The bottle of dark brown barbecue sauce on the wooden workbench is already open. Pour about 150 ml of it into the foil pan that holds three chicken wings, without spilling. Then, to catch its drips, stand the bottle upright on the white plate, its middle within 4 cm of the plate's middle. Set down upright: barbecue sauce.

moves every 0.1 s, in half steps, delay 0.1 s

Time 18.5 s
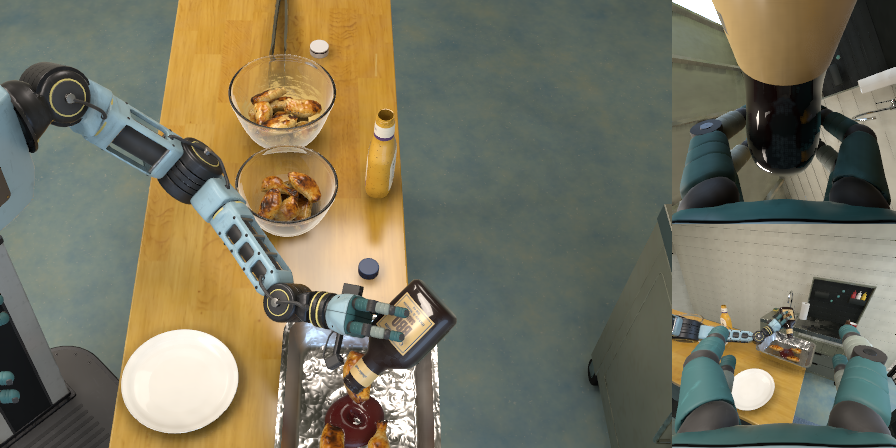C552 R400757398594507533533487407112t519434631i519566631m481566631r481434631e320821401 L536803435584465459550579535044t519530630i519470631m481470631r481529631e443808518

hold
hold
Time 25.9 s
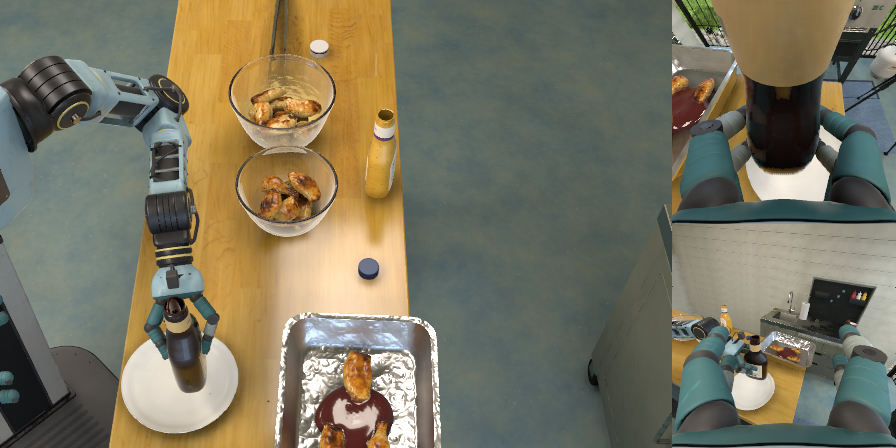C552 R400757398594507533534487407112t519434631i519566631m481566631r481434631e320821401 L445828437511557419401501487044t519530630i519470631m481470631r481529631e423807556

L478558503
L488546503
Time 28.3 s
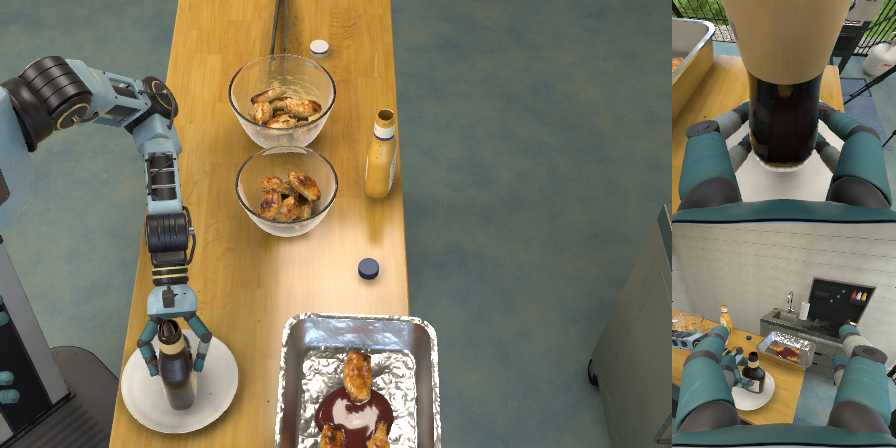C552 R400757398594507533533487407112t519434631i519566631m481566631r481434631e320821401 L443839438510557418401500488063t519540631i519461631m481461631r481539631e419809557

Lt500501500i500497500m500497500r500502500
L498500504t500504500i500495500m500495500r500505500
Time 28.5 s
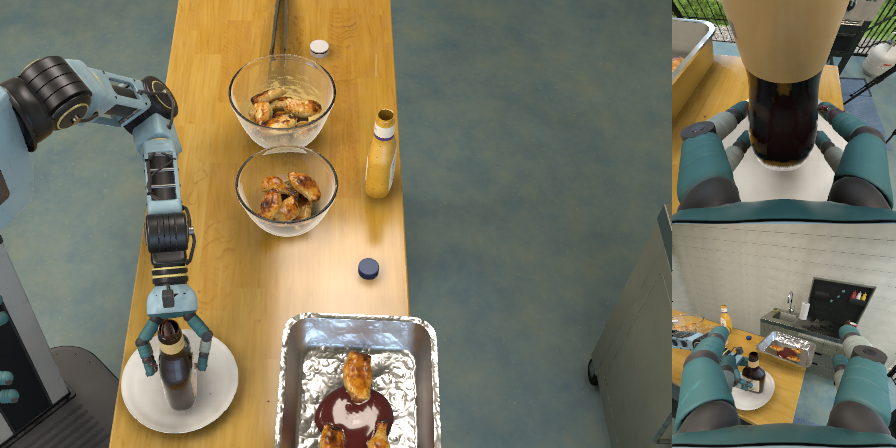C552 R400757398594507533533487407112t519434631i519566631m481566631r481434631e320821401 L443839438510557419401500488068t519542631i519458631m481458631r481542631e419809557

L495500522t500505500i500495500m500495500r500505500
L492498546
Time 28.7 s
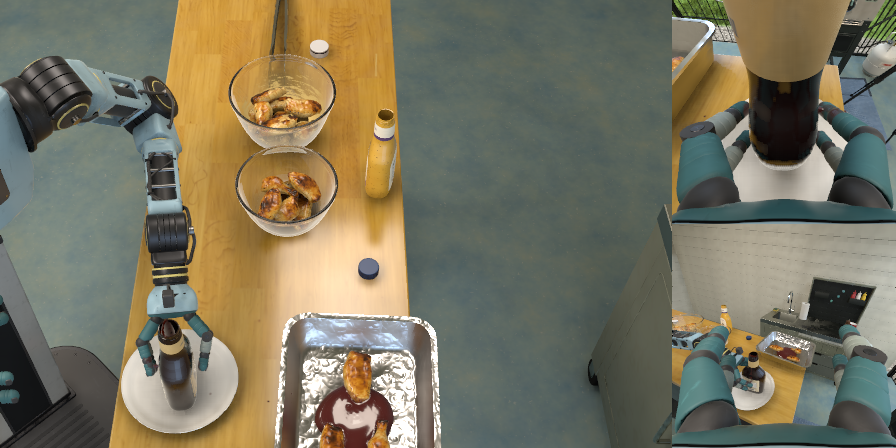C552 R400757398594507533533487407112t519434631i519566631m481566631r481434631e320821401 L443839439510557419401500488073t519545631i519456631m481456631r481544631e419808558

L492496577
L495494600t500505500i500495500m500495500r500505500
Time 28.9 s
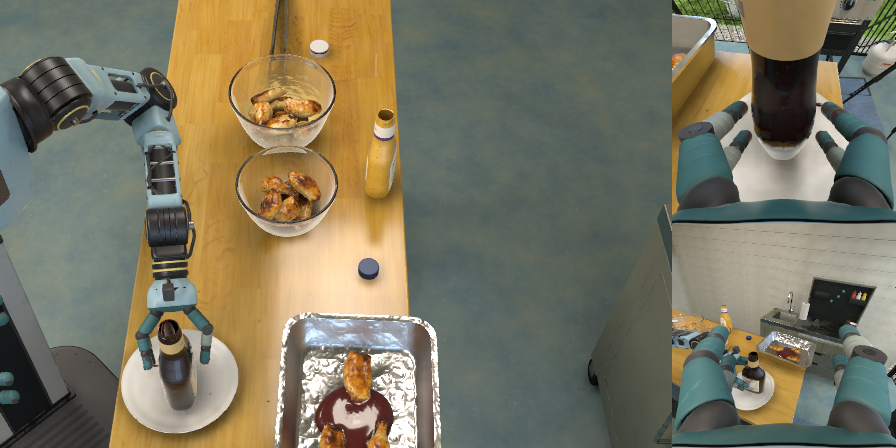C552 R400757398594507533534487407112t519434631i519566631m481566631r481434631e320821401 L442839444510557419401499488077t519547631i519454631m481454631r481546631e418803563

L502490616t500505500i500494500m500494500r500506500
L512486620e480366579
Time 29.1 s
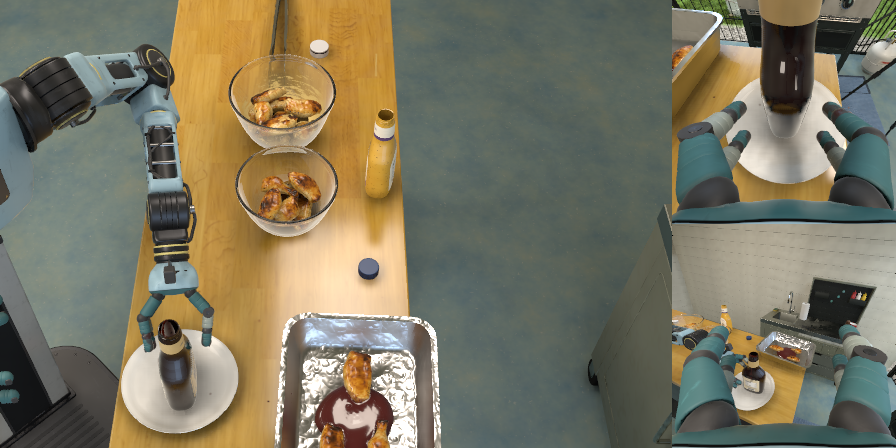C552 R400757398594507533534487407112t519434631i519566631m481566631r481434631e320821401 L442839454510557419401499488083t519550631i519451631m481451631r481549631e417793571

L530484613t500513500i500486500m500486500r500514500e441414557
L545484602t500506500i500495500m500495500r500505500e408472535
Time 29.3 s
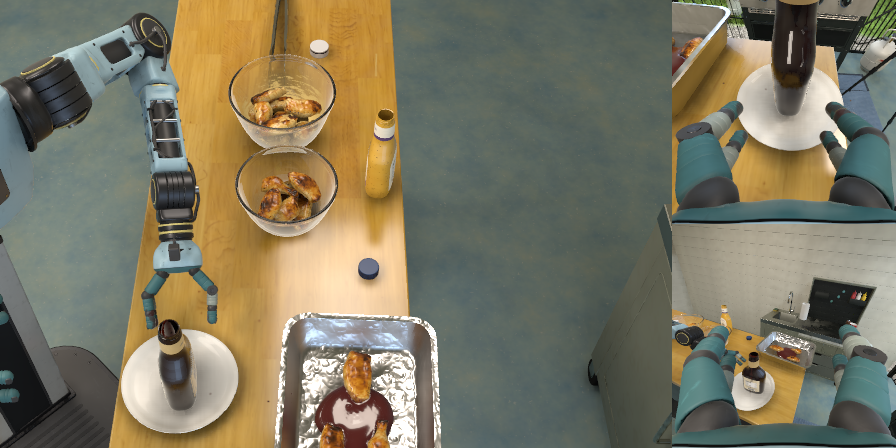C552 R400757398594507533534487407112t519434631i519566631m481566631r481434631e320821401 L444837464509557419401499488092t519554632i519446632m481446631r481553631e414783577

L551482585t500512500i500488500m500488500r500513500e405514515
L546484566e426528502
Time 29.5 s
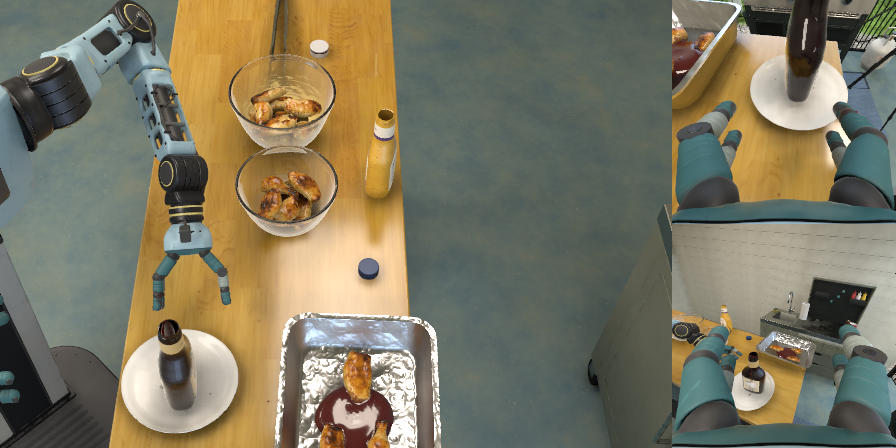C552 R400757398594507533534487407112t519434631i519566631m481566631r481434631e320821401 L449836472509557419401499488103t519560632i519441632m481441632r481559631e406783579

L530488540e456524496
L517494519
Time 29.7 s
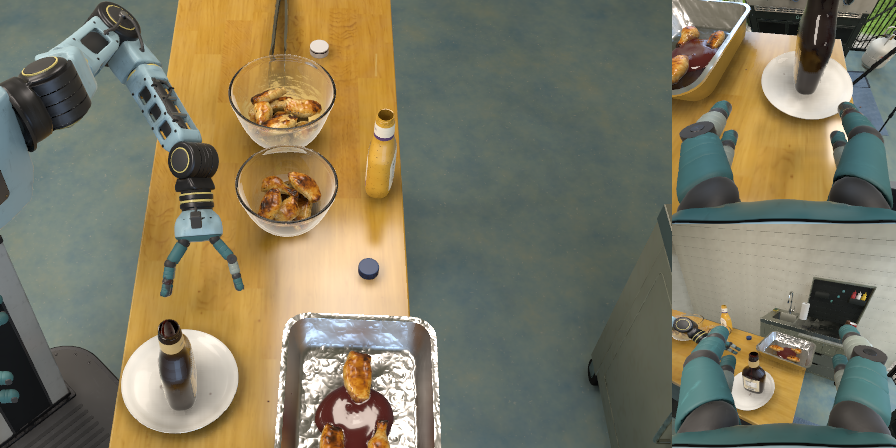C552 R400757398594507533534487407112t519434631i519566631m481566631r481434631e320821401 L452835476509557419401499488112t519566632i519435631m481435631r481566631e401785579

hold
hold
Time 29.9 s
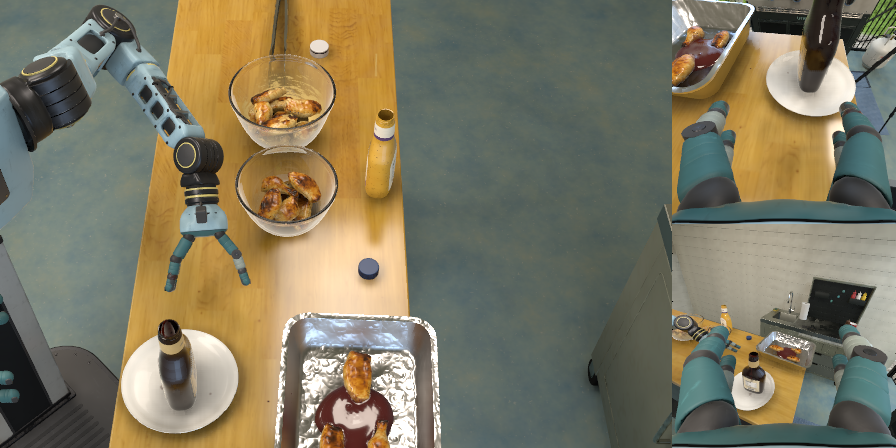C552 R400757398594507533533487407112t519434631i519566631m481566631r481434631e320821401 L453835477509557418401500488112t519566632i519434631m481434631r481567631e400786579

hold
hold
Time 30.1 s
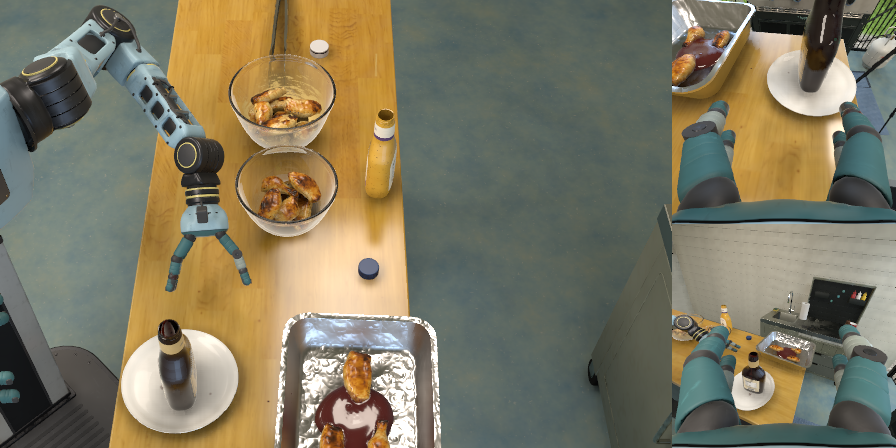C552 R400757398594507533533487407112t519434631i519566631m481566631r481434631e320821401 L453835477510557419401500488112t519566632i519434631m481434631r481567631e400786579

hold
hold
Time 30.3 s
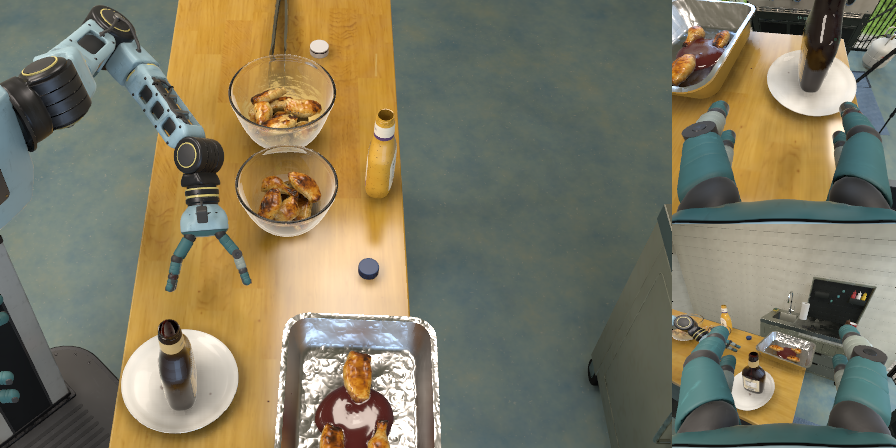C552 R400757398594507533533487407112t519434631i519566631m481566631r481434631e320821401 L453835477510557419401500488112t519566632i519434631m481434631r481567631e400786579

hold
hold
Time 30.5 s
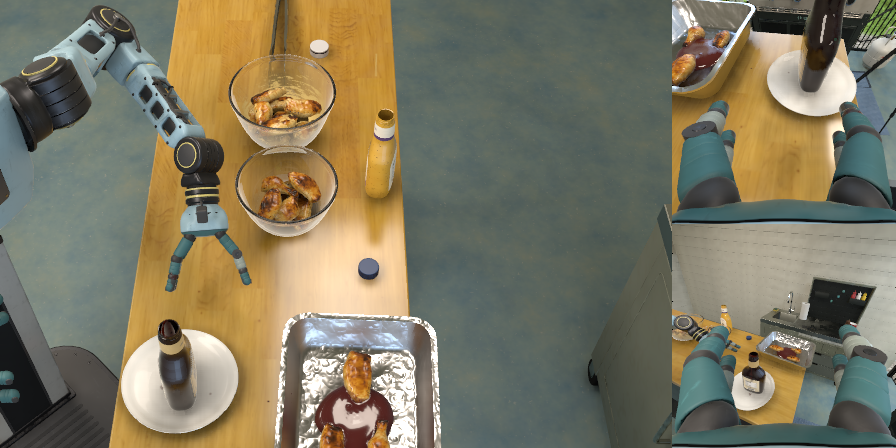C552 R400757398594507533533487407112t519434631i519566631m481566631r481434631e320821401 L453835477510557419401500488112t519566632i519434631m481434631r481567631e400786579

hold
hold
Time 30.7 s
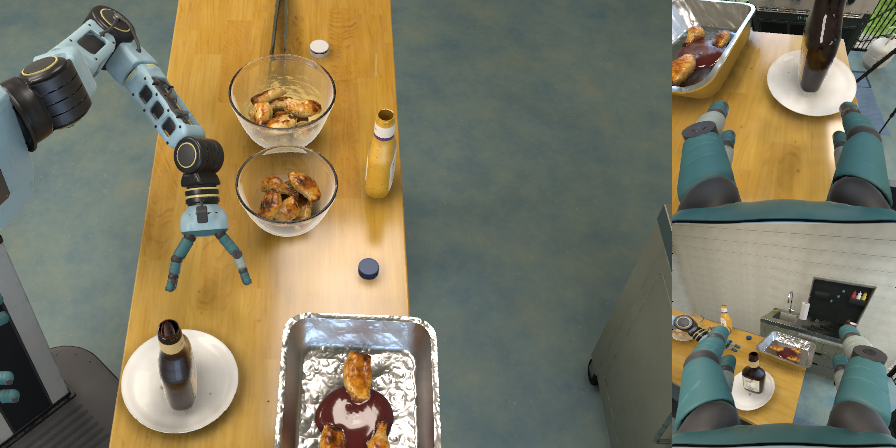C552 R400757398594507533533487407112t519434631i519566631m481566631r481434631e320821401 L453835477510557419401500488112t519566632i519434631m481434631r481567631e400786579

hold
hold
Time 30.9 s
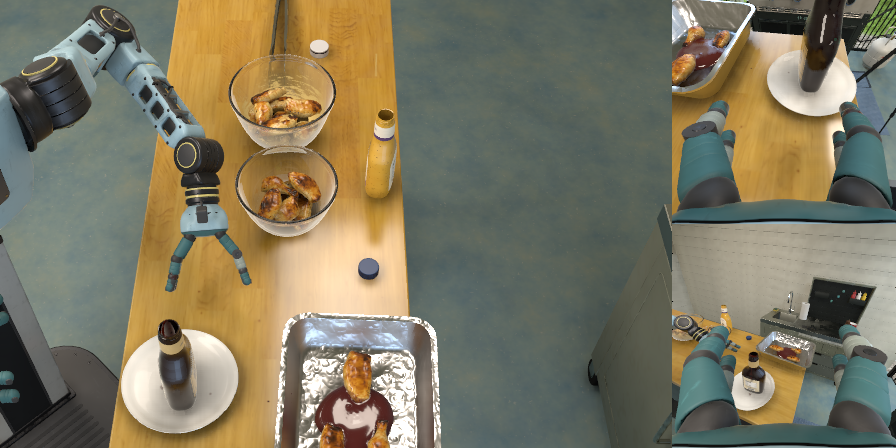C552 R400757398594507533533487407112t519434631i519566631m481566631r481434631e320821401 L453835477510557419401500488112t519566632i519434631m481434631r481567631e400786579

hold
hold
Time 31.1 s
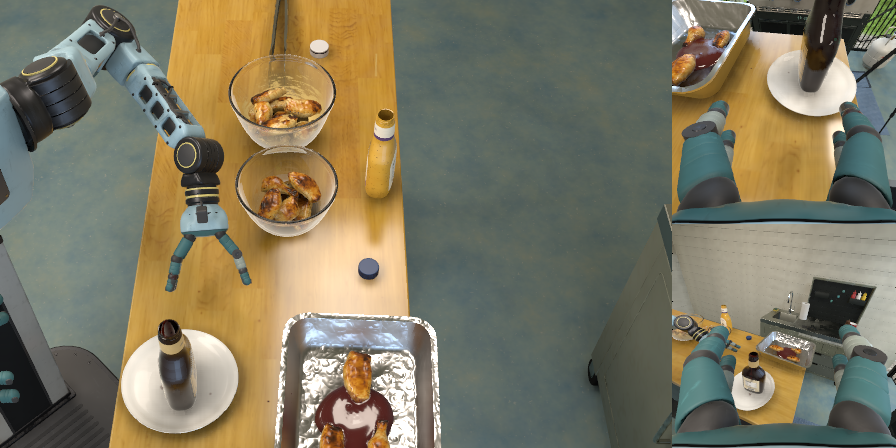C552 R400757398594507533533487407112t519434631i519566631m481566631r481434631e320821401 L453835477510557419401500488112t519566632i519434631m481434631r481567631e400786579

hold
hold
